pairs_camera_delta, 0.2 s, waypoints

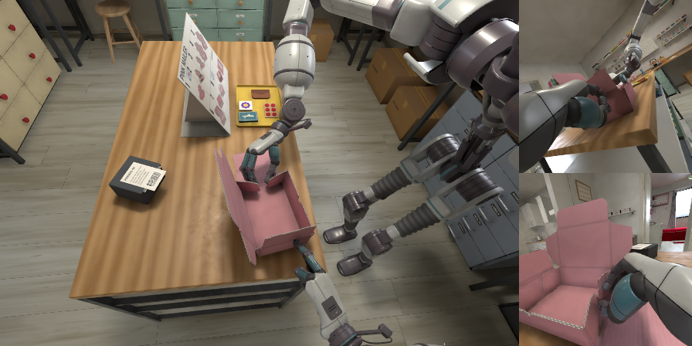R 8 22 845, -2 98 19, -91 6 -41, 25, tips 23 40 150, 29 85 153, 6 86 153. L 113 273 701, -37 -8 92, 34 91 22, 0, tips 44 -96 117, 41 -138 149, 8 -50 80. Base. Camera 1574, 6 -56 -83

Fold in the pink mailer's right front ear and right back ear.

R: position x=+2 y=+12 z=-5 rotation rx=+4.8 ry=+0.0 rz=-0.2 grip=+2 thumb thumb_x=+0 thumb_y=-3 thumb_z=+1 index index_x=+1 index_y=+0 index_z=+1 middle middle_x=+0 middle_y=+3 middle_z=+1 | L: position x=-1 y=+10 z=+13 rotation rx=-4.1 ry=+1.0 rz=-0.8 thumb thumb_x=+1 thumb_y=+0 thumb_z=+0 index index_x=-4 index_y=+40 index_z=+7 middle middle_x=+0 middle_y=+0 middle_z=+0 | base forward=+0 left=+0 turn_left=+0.0
